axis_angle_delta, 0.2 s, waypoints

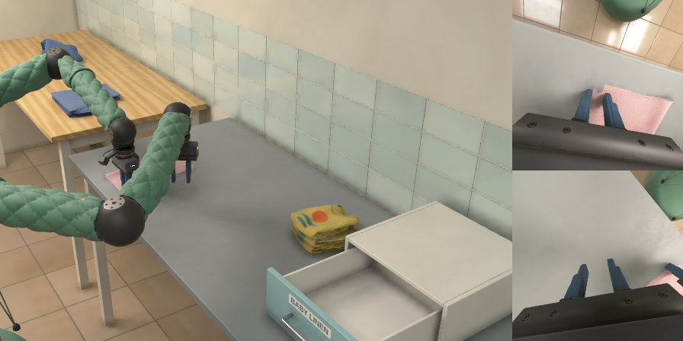R 710 -368 111, 0 0 -100, -77 64 0, 36. L 621 -149 13, 0 5 -100, -1 100 5, 21. Base. Camera -136 -1909 1020, 53 72 -45, 81 -59 1

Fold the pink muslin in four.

right position: 0.0 0.0 0.0
left position: 0.0 0.3 -0.3; rotation: 0.69 0.72 -0.02 0.1; gripper: 1.8
base: 0.0 0.0 0.0
